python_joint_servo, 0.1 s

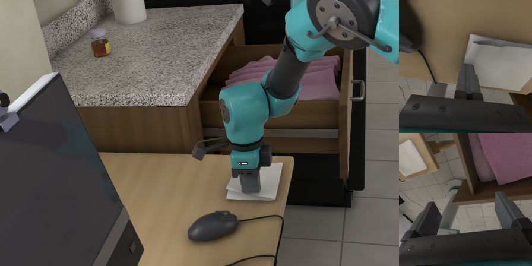R joints 9 34 85 -9 61 -7, 645 -407 984, -1 21 -98, 5 -98 -21, 94. L joints -24 64 87 -28 42 59, 670 -36 786, -1 1 -100, 20 -98 -1, 0. Camera 273 873 1452, 43 -77 -47, -90 -42 -13
right.servo_j([0.154, 0.596, 1.481, -0.158, 1.062, -0.129])
right.gripper.move(0.094)
left.servo_j([-0.417, 1.115, 1.512, -0.491, 0.733, 1.026])
left.gripper.move(0.000)

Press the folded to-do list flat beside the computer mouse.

left.servo_j([-0.408, 1.141, 1.508, -0.510, 0.710, 1.038])
